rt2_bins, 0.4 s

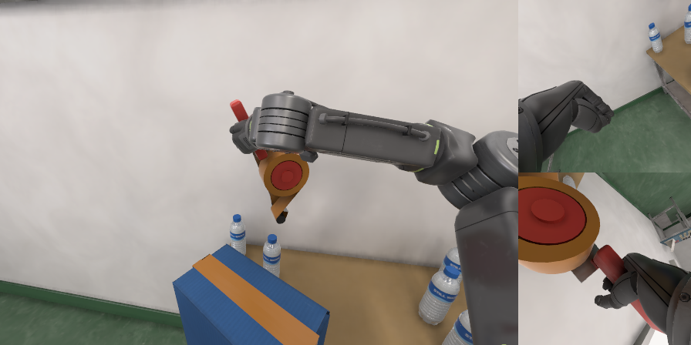R 579 -221 577, 84 -53 12, 48 61 -63, 0, tips 8 23 105, 20 32 75, 4 26 68, -7 21 69, -16 27 73. L 520 298 402, 0 0 -100, -94 34 0, 0, tips 10 -37 102, 18 -41 105, 3 -42 106, -11 -42 102, -23 -44 92. Base. Head -23 24. Camera 141 -38 683, 84 -36 -41, -39 -92 0

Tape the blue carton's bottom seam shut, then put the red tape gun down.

0 127 129 129 128 128 128 253 128 128 128 128 128 128 128 128 128 128 128 128 128 128 128 127 129 128 128 128 128 255 128 128 128 128 128 128 128 128 128 128 128 128 128 128 128 129 127 129 128 128
